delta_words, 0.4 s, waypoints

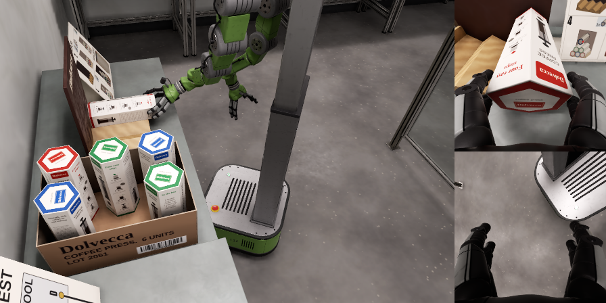R 145 1191 1494, 40 92 -2, -73 31 -61, 126, tips 18 -74 147, 18 74 147, -18 74 147, -18 -74 147. L -313 1022 1280, -85 46 -27, -30 0 95, 121, tips 18 69 147, 18 -68 147, -18 -68 147, -18 68 147. Base. Camera 1821, 3 72 70, 100 -5 0

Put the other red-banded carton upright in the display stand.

R right 0 tipaway 0i500500500m500500500r500500500 L right 30 away 9 open 1t500500500i500500500m500500500r500500501 B500500500
